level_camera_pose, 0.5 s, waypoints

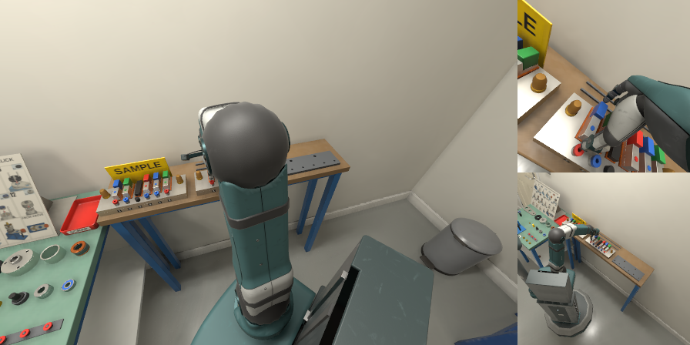R -194 525 571, -8 100 -2, -27 -1 96, 54, tips 15 -1 124, 16 92 125, 6 44 65. Base. Head -53 44. Camera 600, 0 69 72, 100 0 0
R452631393492600498473499596054t500500500i500500500m500500500 B500500500 E500500

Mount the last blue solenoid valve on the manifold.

R451627393492600498473500596054i499502500m500499509
